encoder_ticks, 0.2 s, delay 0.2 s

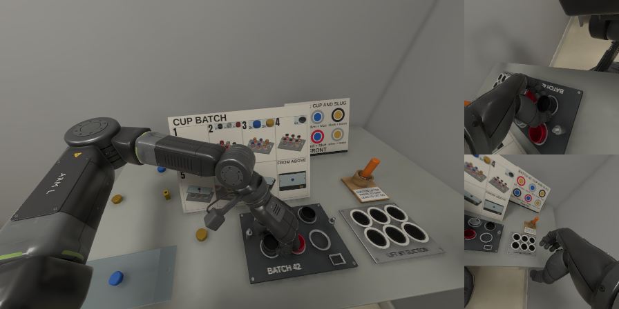R joints 144 78 -73 129 -72 108 -125, 300 -303 303, 0 0 -100, 100 0 0, 60, tips 15 10 124, 21 85 126, 4 85 125, -12 85 122, -27 83 111. L joints 104 34 -95 123 106 -51 -23, 319 -6 52, 0 0 -100, 28 96 0, 33, tips 15 -20 124, 24 -68 126, 6 -68 125, -10 -43 56, -22 -42 51. Torso joints 190. Base. Camera 155 25 462, 72 25 -65, 29 -96 -5
3689,2931,1221,3517,1233,3281,623,60,15,10,124,21,85,126,4,85,125,-12,85,122,-27,83,111,3236,2441,968,3452,3257,1466,1790,33,15,-20,124,24,-68,126,6,-68,125,-10,-43,56,-22,-42,51,190,0,0,2048

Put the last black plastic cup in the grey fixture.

3689,2931,1221,3517,1233,3281,623,60,15,9,124,21,84,126,4,85,125,-12,85,122,-28,87,109,3232,2439,964,3454,3249,1470,1793,18,16,-40,120,23,-57,123,6,-59,122,-10,-42,57,-21,-42,51,190,0,0,2048
